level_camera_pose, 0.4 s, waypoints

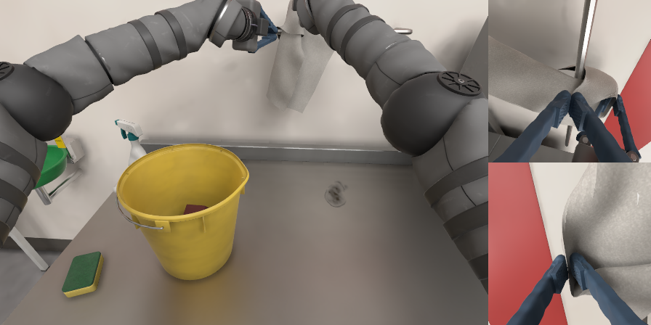R 174 -35 815, 7 -10 99, 0 100 10, 2. L 74 46 721, 50 16 85, 8 -99 13, 0. Head 3 33. Camera 567, 0 55 84, 100 0 0
R544491454507490599500600510002 L518512430550516585508401513000 E500500

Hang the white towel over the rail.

R544491454507490599500600510000 L524514436553500585500400500000
